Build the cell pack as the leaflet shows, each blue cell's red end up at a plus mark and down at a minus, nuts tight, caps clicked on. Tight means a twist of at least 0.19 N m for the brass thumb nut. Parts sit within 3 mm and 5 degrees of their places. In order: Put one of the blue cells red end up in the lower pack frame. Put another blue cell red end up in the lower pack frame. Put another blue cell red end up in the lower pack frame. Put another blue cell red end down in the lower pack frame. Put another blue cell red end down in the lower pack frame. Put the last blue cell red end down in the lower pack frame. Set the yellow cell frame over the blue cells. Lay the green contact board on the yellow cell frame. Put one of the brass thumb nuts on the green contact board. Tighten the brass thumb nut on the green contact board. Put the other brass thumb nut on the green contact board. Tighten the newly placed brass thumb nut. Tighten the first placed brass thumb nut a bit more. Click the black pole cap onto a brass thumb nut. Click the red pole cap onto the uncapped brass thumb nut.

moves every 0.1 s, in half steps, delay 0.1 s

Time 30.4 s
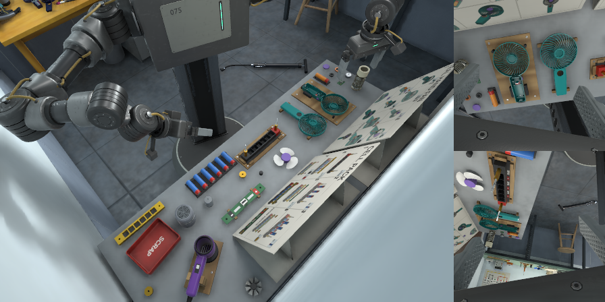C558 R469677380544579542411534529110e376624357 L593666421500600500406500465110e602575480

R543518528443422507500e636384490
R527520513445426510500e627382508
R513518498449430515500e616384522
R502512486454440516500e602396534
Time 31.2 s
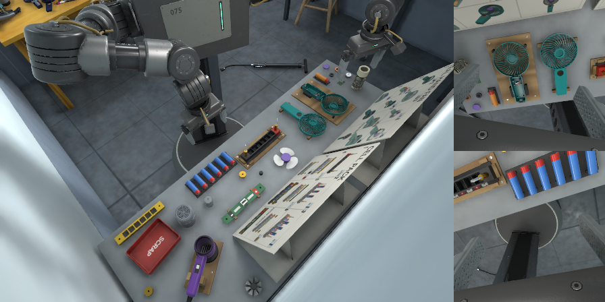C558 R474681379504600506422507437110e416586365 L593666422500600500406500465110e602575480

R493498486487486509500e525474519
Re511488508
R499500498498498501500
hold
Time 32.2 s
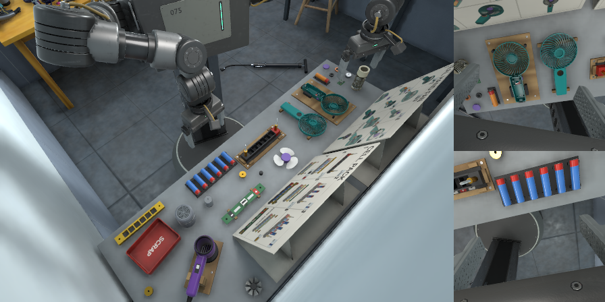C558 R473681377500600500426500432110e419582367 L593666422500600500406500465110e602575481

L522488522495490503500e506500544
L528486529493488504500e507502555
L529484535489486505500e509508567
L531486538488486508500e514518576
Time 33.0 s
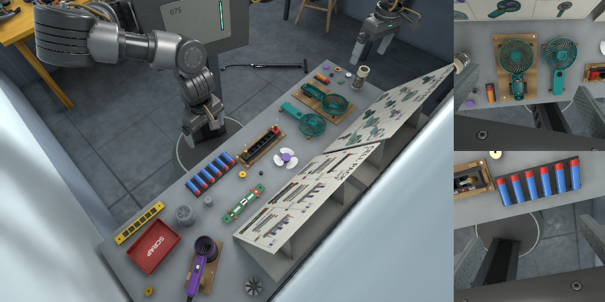C558 R473681377500600500426500432110e419582367 L603662434491599486414485450110e606583508

L504512530483490520500e516566575
L495518521482492522500e516574563
L486522512483496524500e518582554
L476526501481500525500e517588538
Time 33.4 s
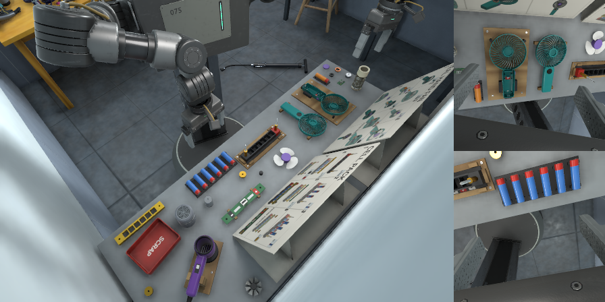C558 R473681377500600500426500432110e419582367 L604664440478594474421467448110e610597521

L468526489481504525500e518590527
L461524480483508524500e519588511
L454518472483512524500e518584495
L450514467484514522500e517578489
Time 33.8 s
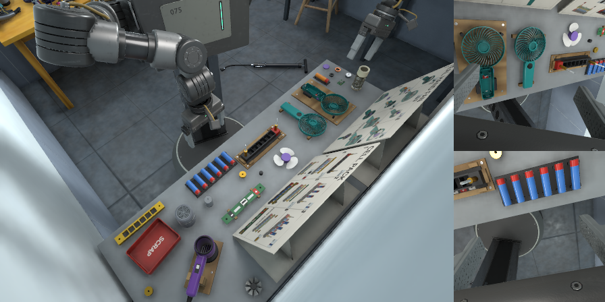C558 R474681377500600500426500432110e419582367 L597669437461585464427448456110e613615524

L447510462485516519500e516574474
L446506460486518516500e515566468
L448500459487518513500e515556463
L450498463488518513500e512546462
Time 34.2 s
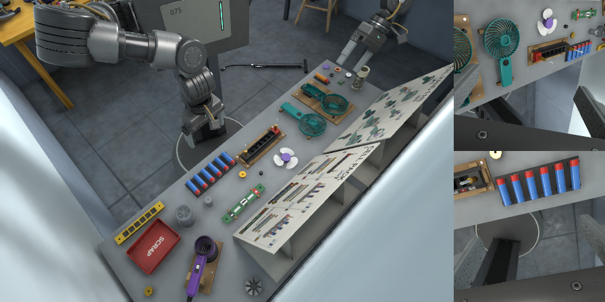C558 R473681377500600500426500432110e419582367 L587671430447575461430435470110e616628518

L453494465489518510500e510532461
L461494471492516506500
L468492476494512505500
L473494482496510504500
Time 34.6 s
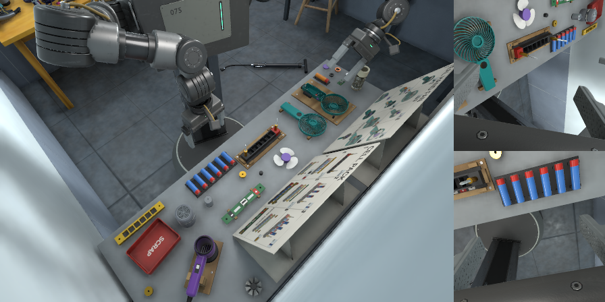C558 R473681377500600500426500432110e419582367 L578670423438569463432429482110e618634511

L482494487
L490498494496504502500e504500494
Le502492504
R498500501 L498500501
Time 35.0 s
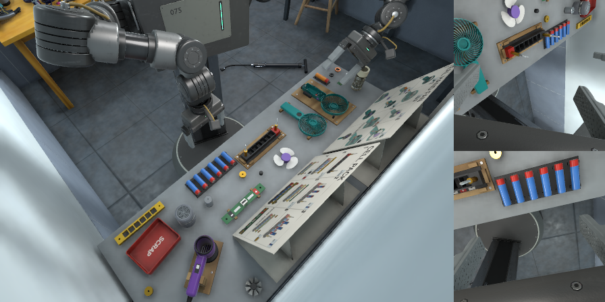C558 R473681377500600500426500432110e419582367 L575669421435567464432427487110e618635509

hold
hold
hold
L499500498
L493500495500502500500
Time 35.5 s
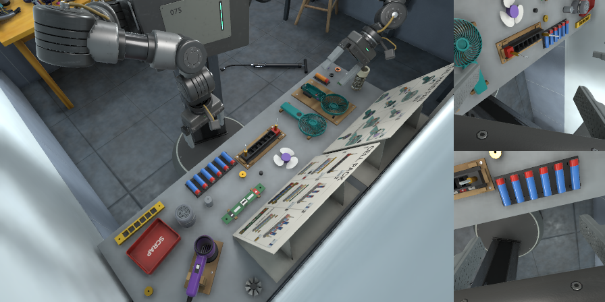C558 R473681377500600500426500432110e419582367 L575669421435567464433427487110e618635509

L481504489499506498500
L469508482497512499500e503512467
L455512478496516500500e504512460
L443512471495520498500e502512447
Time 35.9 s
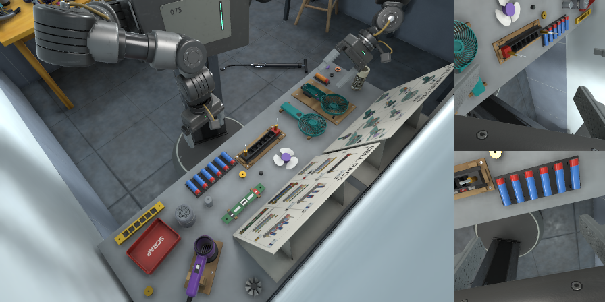C558 R473681377500600500426500432110e419582367 L570671418433566467432427493110e619637503

L430514468494526496500e501512432
L422512465492530493500e502506416
L414512467493534490500e498496407
L409510470491536487500e494486400
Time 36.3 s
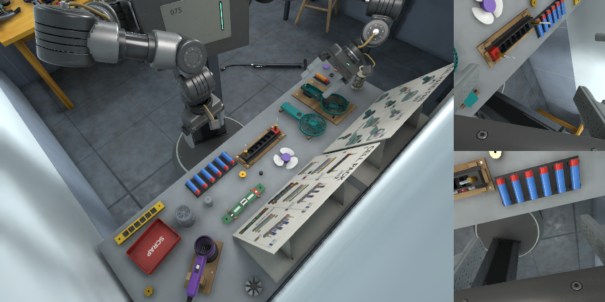C558 R473681377500600500426500432110e419583367 L555674412430568477429430510110e619638487

L406510474491540482500e487472390
L411510480491542478500e481456386
L420512489490542471500e472440391
L433512496490542467500e467426395
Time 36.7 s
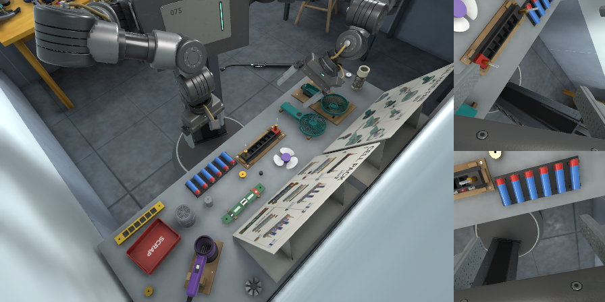C558 R473681377500600500426500432110e419582367 L538676408437577492426442534110e616630465

L448514499491540464500e460412404
L466514504494538461500e450400411
L485514505493534459500e448396428
L501512506492530457500e443394441
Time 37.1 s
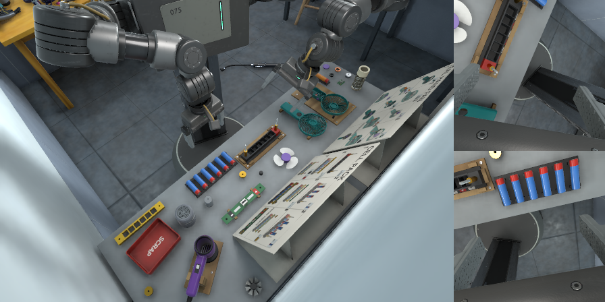C558 R473681377500600500426500432110e419582367 L530679408458591501426464557110e607612448

L516508505493526459500e441398454
L527504504495522460500e442404464
L533500503495518464500e445414476
L535496503497514468500e449426483
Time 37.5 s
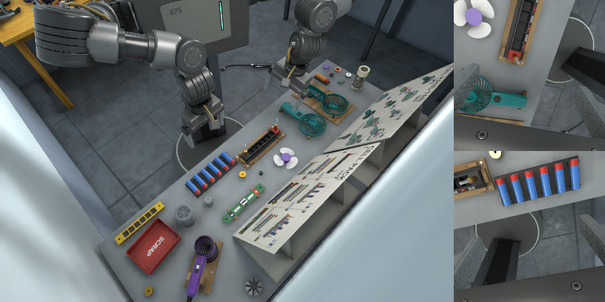C558 R473681377500600500426500432110e419582367 L535680409483599502429487569110e595593441

L534494501497510472500e456438489
L528494502498506479500e465452493
L521494501497504486500e477468498
L512498501498502492500e487484500
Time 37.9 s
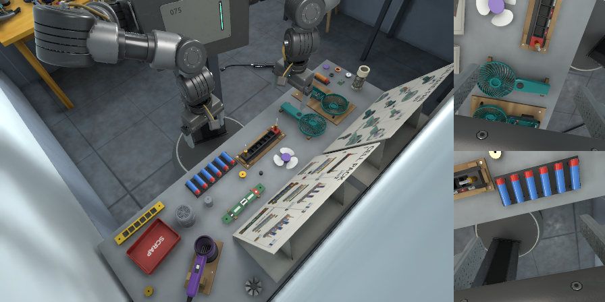C558 R473681377500600500426500432110e419582367 L540679409499600500432499573110e588583439

hold
L500500500
hold
hold
R504512503500500500460 L485504496500500500460
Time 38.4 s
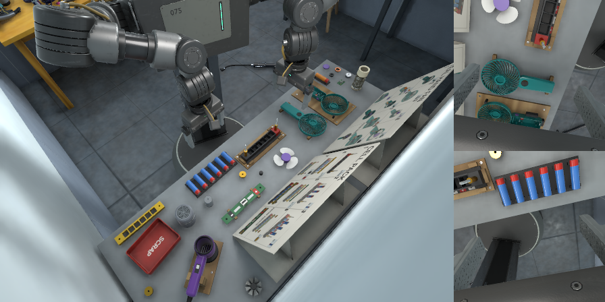C558 R473681377500600500426500432110e419582367 L541679409500600500432500573110e588583439

R509528504500500500460 L469510491
R519554506500500500460 L447522484
R524576508500500500460 L438530480
R530590511500500500460 L451532482
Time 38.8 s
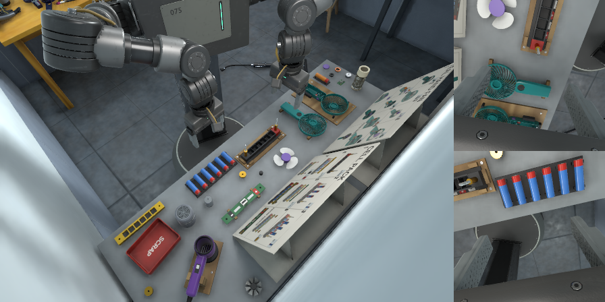C558 R476688378500600500426500432077e425589365 L534682407500600500432500573072e581585431

R533594512500500500460e560568490 L472526489
R534594514500500500464 L490516498
R531586513
R523566511
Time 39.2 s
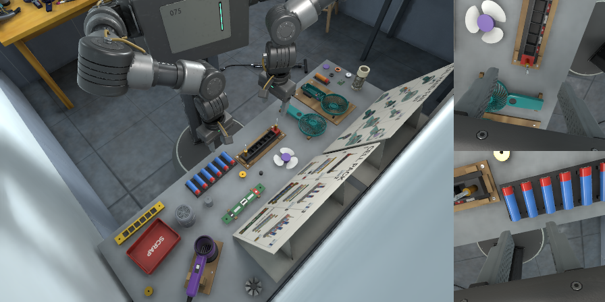C558 R482707380499600500426500432025e436604363 L529686405500600500432500573070e578587427

R514544506
R505522502
hold
hold
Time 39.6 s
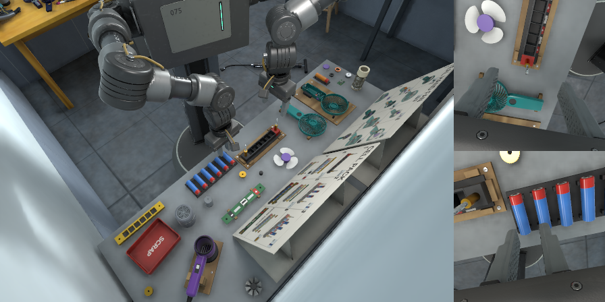C558 R485715381500600500426500432024e439609363 L529686405500600500432500573070e578587427

hold
hold
R503516505
R506532508
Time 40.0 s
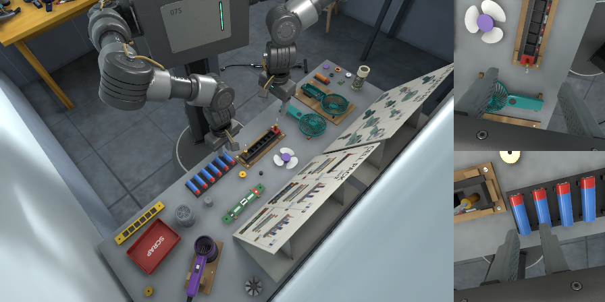C558 R485715381500600500426500432024e439609363 L529686405500600500432500573070e578587427

R509552513
R511558512
R505556511500498500500
R503544505e518532504
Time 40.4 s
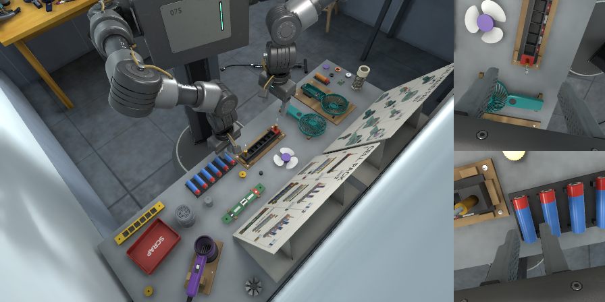C558 R487725383500600500427500432024e443618363 L529686405500600500432500573070e578587427

R501532502
R500524500
R498514501
hold
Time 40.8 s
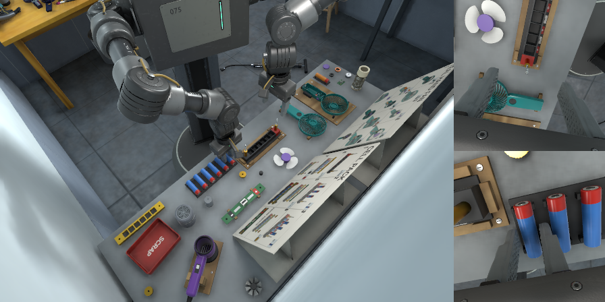C558 R487731384500600500427500432024e445622363 L529686405500600500432500573070e578587427

R500500500
R500500500
hold
R500500500500500500476
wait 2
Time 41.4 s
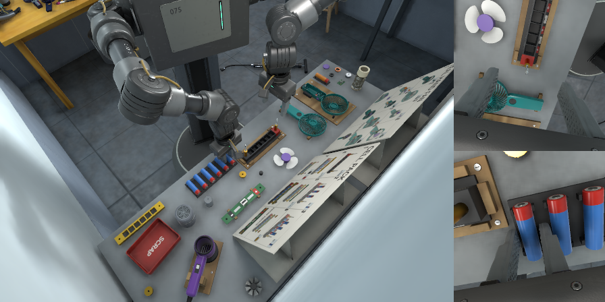C558 R487732384500600500427500432023e445622363 L529686405500600500432500573070e578587427

hold
hold
hold
R500490500 L498500496500500504460
R500472500 L493498490502500508500
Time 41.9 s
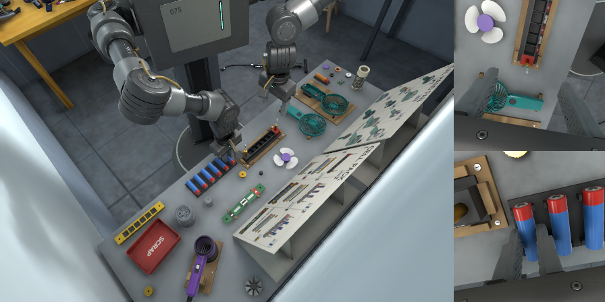C558 R487731384500600500427500432017e445622363 L528686405499600500432500573070e579587427

R500446500 L483498480503500519500
R502424499499496498500 L473496469505500529500
R503420496495492491500 L469494460505500536500
R505432493492484484500 L466492455506500539500
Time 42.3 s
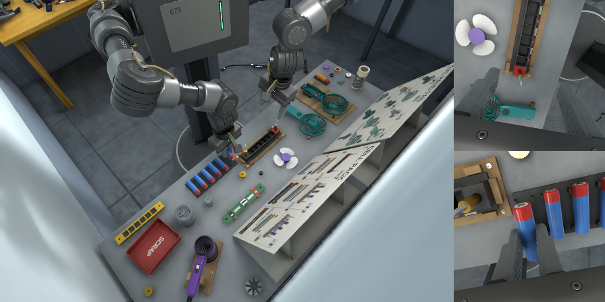C558 R487718383502600499429501430017e441612363 L524685399482598503433486573053e584592428

R504450491489478479500 L466490455506500539500e529540508
R508460489486472476500 L465490453507500541500e525542505
R508466489486472473500e455474491 L465490453506500542500
R509464491486472473500 L465490453506498542500
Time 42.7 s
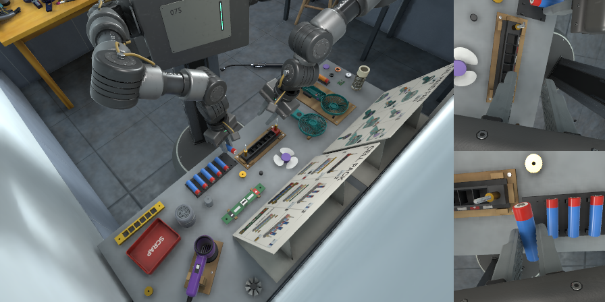C558 R488710382519598492442504418017e433605362 L517683390456590508441464572030e589601429

R509464491486472473500 L467490456506498539500
R509464491486472473500 L466488455506498539500
R506464490486472471500 L466488455506500539500
R506464490486472471500 L467492456506500538500
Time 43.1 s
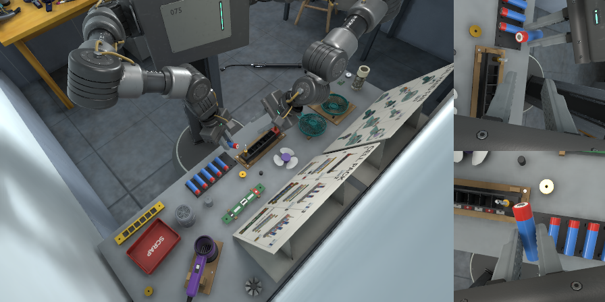C558 R490702380538592488460505409017e422603359 L511681381434574512452446569030e591612427

R507464492486472473500 L463500467505500531500
R508464494486472473500 L458512479503498523500
R506468495488476477500 L460518491500500513500
R504476496491482482500 L466520499501500506500
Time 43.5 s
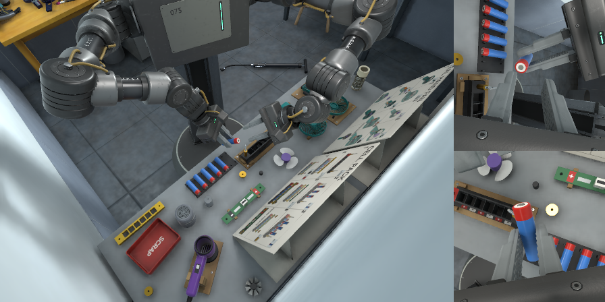C558 R492695378556582488478501403017e407607356 L503683376423562513462437568030e589622424

R504484498495490489500 L479514502
R502494499497494495500
L499502503
hold
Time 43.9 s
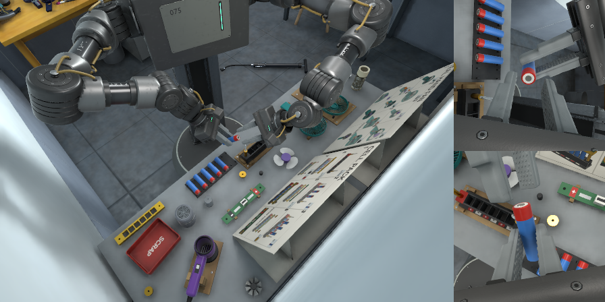C558 R492694378560579489483500401017e403609355 L500685377422561514462437568030e588624422

hold
R498498501 L494504501
L487510502
L481516503
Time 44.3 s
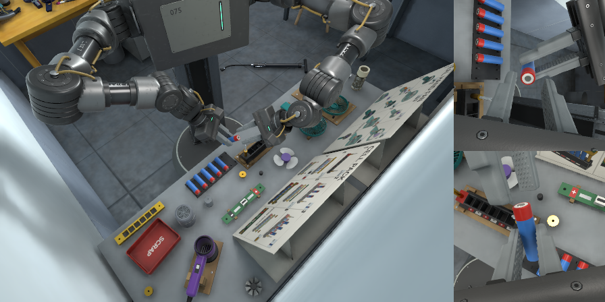C558 R492693378560579489483500401017e403609355 L499686377422561514462437568030e587624422

L477520503
R500500500 L477520503
L481516503e491504491
L489508501497498499500
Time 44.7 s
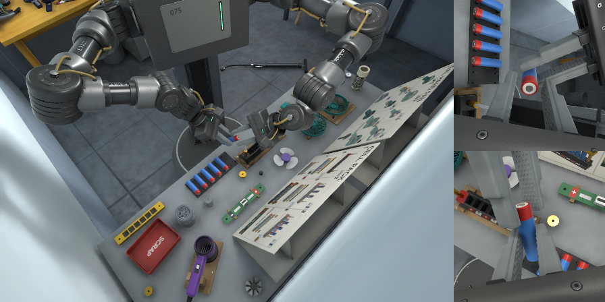C558 R492694378560579489483500401017e403609355 L495689377422561514462437568030e585627420

hold
hold
L500500500500500500470
L500500500
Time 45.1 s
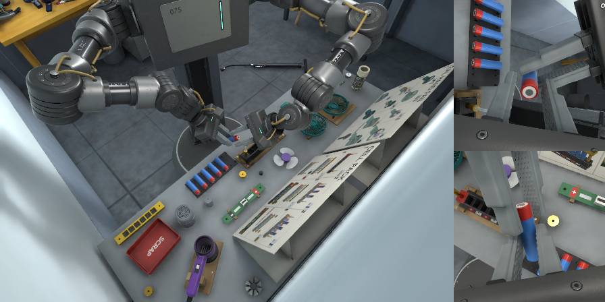C558 R492694378560579489483500401017e403609355 L494690377422562512462438568030e585626420

hold
hold
R500500500500500500515
R500500500500502500513
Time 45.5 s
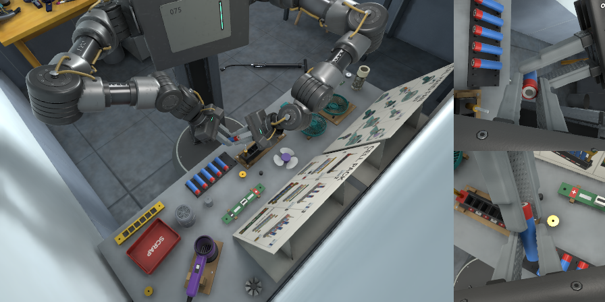C558 R492694378560579489483500401017e403609355 L494690377422562513462438568017e585626420

hold
hold
R498498501 L503498501
R490486503 L513490500
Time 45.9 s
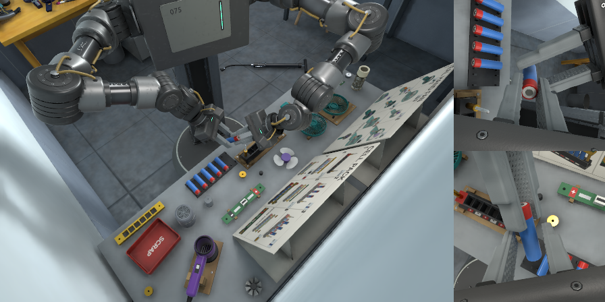C558 R492694378560579489482500402030e403609355 L495690377422562513462438568017e585626420

R480476505501500502494 L526484503500500496500
R473474505504506507500 L540484513497500486500
R469484505506514512500e510448515 L548490528496500475500
R476504501510520520500 L551500539494500465500
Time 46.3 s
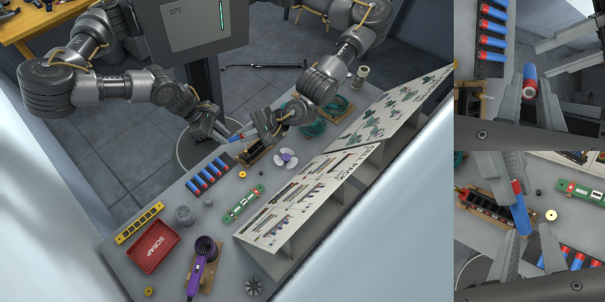C558 R487690378557582488478501402024e402602357 L501687380428568511456442569017e588620423

R484524499513526525500 L550508546494502461500
R492534497514528529500 L549512549494502458500
R492538497514530529500 L549512547494500456500e491436509
R489536496514530529500 L549510547494500456500e488436508
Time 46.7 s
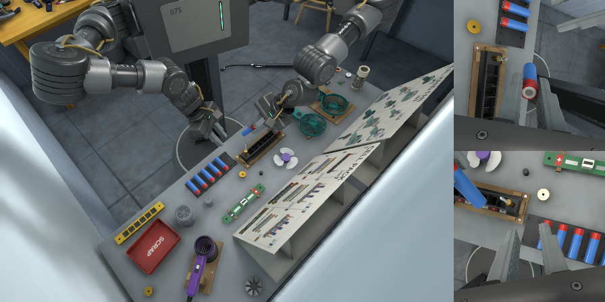C558 R485695378539591488460505408024e414597359 L511689389449586508443459571017e589609426

R488536499514528527500 L548510550494500456500e482442505
R488534499514528527500 L548510550494500458500e478450500
R489534501514528529500 L549508547494500458500
R489534501514530529500 L549508547494500458500
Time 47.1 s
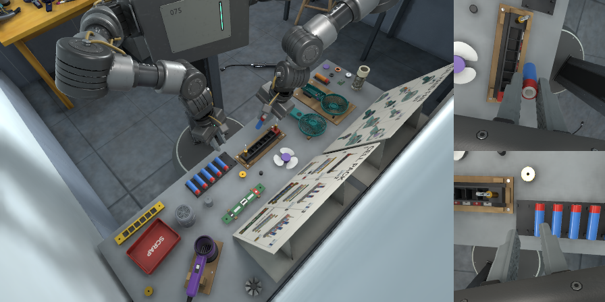C558 R482702378519598492442504419024e425597361 L521691398476597503434481573017e586598427

R489536501514528527500 L546508546494500461500
R491542500512524523500 L537506537494500467500
R494548501510520520500 L524502526497500477500
R496552500506514512500 L513500512
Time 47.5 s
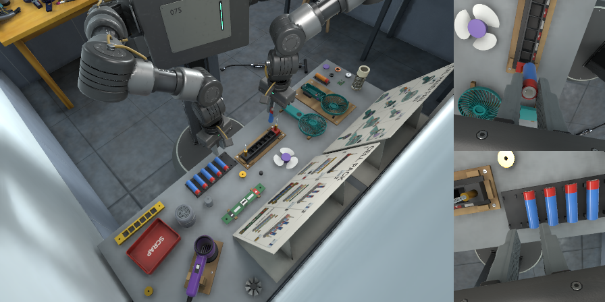C558 R481710378502600498429500430024e434603362 L529692406498600499432499573017e580593425

R497546499 L504500504500502496500
R500526500501502502500
R500510500
hold
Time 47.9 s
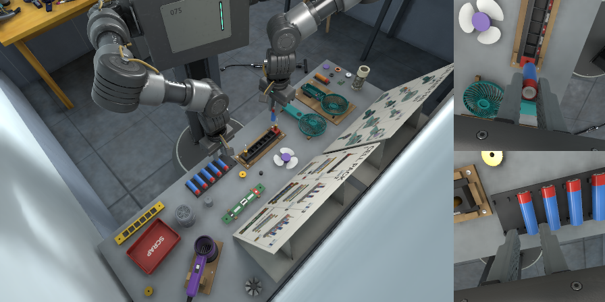C558 R481716378499600500426499432024e436608362 L529693406500600500432500574017e579592424

R498500501
hold
R500504500 L500514500
R500512500e505502502 L500538500500498500500
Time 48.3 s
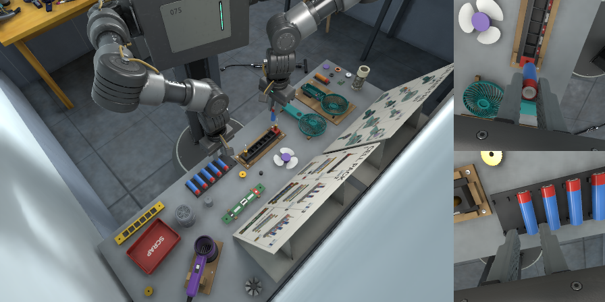C558 R480717378499600500426499432024e436609361 L529693406500600499432500574017e579593424

R501522502 L500566500e498550474
R500528500 L499586498e497568468
R500532500500498500500 L499586498498500501500e496568470
R499534498 L500570500
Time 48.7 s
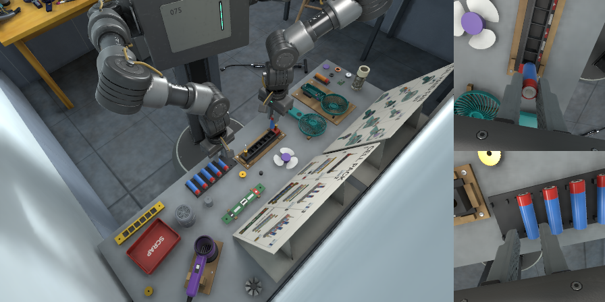C558 R480722378499600500427499432024e438612361 L529708406500600500432500573017e578605419

R500536500 L501550502
R499536503 L499540503
R499534503e496544493 L498534501
R500528500e488544490 L500528500
